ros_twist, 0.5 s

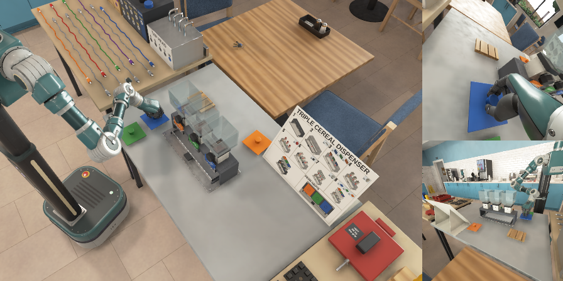R 421 -299 58, 0 0 -100, 70 -71 0, 17, tips 15 32 124, 24 62 125, 6 65 125, -9 40 57, -21 40 52. Base. Camera -283 -1125 1320, 48 33 -82, 57 -82 0

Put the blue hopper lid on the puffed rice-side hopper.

twist: {linear: {x: 0.001, y: -0.001, z: 0.167}, angular: {x: 0.00, y: 0.00, z: 0.00}}
gripper: {position: 0.002}
thumb: {thumb_x: 0.000, thumb_y: 0.000, thumb_z: 0.000}
index: {index_x: 0.000, index_y: 0.000, index_z: 0.000}
middle: {middle_x: 0.000, middle_y: 0.000, middle_z: 0.000}
ring: {ring_x: -0.001, ring_y: 0.005, ring_z: -0.002}
little: {little_x: -0.001, little_y: 0.002, little_z: -0.002}
cmd_vel: {linear: {x: 0.000, y: 0.000}, angular: {z: 0.000}}
